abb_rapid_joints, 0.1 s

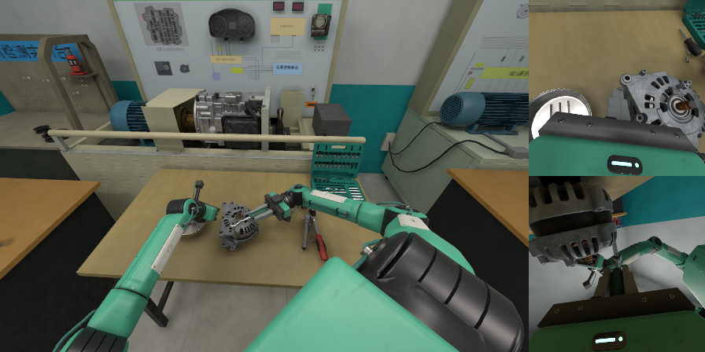R joints 10 58 -26 80 -26 76 73, 515 -369 156, 17 99 0, -98 17 1, 21. L joints 51 -16 -55 48 -132 49 -22, 678 -295 108, 28 -66 -70, -92 -39 0, 0. Torso joints 681. Camera 120 -61 735, 59 -52 -62, -67 -75 0
T_ROB_R: MoveAbsJ [9.8,58.1,-25.8,80.4,-25.7,75.6,72.7], vmax, fine, tool0;
T_ROB_R: g_MoveTo 20.8;
T_ROB_L: MoveAbsJ [51.0,-16.2,-54.7,48.0,-132.1,48.7,-22.2], vmax, fine, tool0;
T_ROB_L: g_MoveTo 0.0;
Set_torso [680.9];

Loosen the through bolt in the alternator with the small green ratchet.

T_ROB_R: MoveAbsJ [10.0,57.9,-26.0,79.9,-26.0,75.7,72.6], vmax, fine, tool0;
T_ROB_R: g_MoveTo 0.0;
T_ROB_L: MoveAbsJ [51.0,-16.3,-54.7,47.9,-132.1,48.6,-22.3], vmax, fine, tool0;
